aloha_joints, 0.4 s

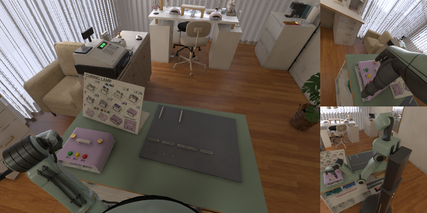R joints -47 21 129 -16 -111 12, 462 353 236, 6 2 -100, 91 40 6, 78, tips 20 -10 148, 19 123 149, 8 52 90, -13 48 80. Torso joints 664. Base. Camera 109 -13 816, 69 -11 -72, -16 -99 0
[-0.816, 0.367, 2.247, -0.279, -1.938, 0.206, 0.68, 0.020, -0.010, 0.148, 0.019, 0.123, 0.149, 0.008, 0.052, 0.090, -0.013, 0.048, 0.080, 0.664, 0.000, 0.000, 0.000]

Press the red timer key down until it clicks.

[-0.836, 0.351, 2.246, -0.287, -1.929, 0.223, 0.71, 0.019, -0.013, 0.148, 0.019, 0.125, 0.149, 0.008, 0.052, 0.089, -0.013, 0.048, 0.079, 0.664, 0.000, 0.000, 0.000]
